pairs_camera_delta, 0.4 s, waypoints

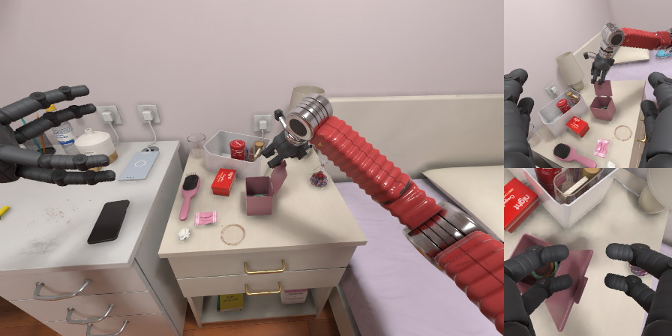R 93 -39 663, -10 28 95, 88 -43 22, 35, tips 18 -26 131, 18 25 131, -18 25 131, -18 -26 131. L -245 -56 324, 83 -27 49, 49 77 -40, 126, tips 18 74 147, 18 -74 147, -18 -74 147, -18 74 147. Camera 1225, 0 -81 -59

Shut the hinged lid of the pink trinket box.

R: position x=-40 y=+24 z=+18 rotation rx=+0.1 ry=+0.0 rz=+0.0 grip=+1 thumb thumb_x=+0 thumb_y=+0 thumb_z=+0 index index_x=+0 index_y=+0 index_z=+0 middle middle_x=+0 middle_y=+0 middle_z=+0 ring ring_x=+0 ring_y=+0 ring_z=+0 | L: position x=+0 y=+1 z=-1
